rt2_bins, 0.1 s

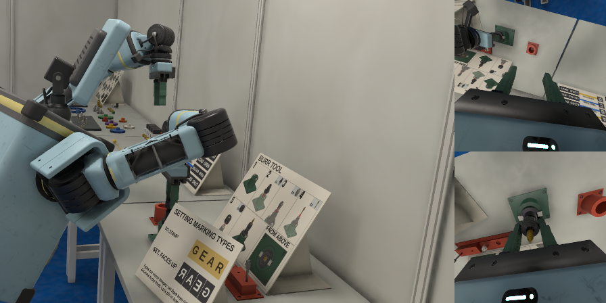R 419 -134 132, 0 0 -100, 32 95 0, 35. L 500 88 391, -5 -16 -99, 31 94 -16, 55. Camera -438 -1363 634, 63 74 -22, 77 -63 9

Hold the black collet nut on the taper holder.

0 128 128 128 128 128 97 187 128 128 128 128 128 128 128
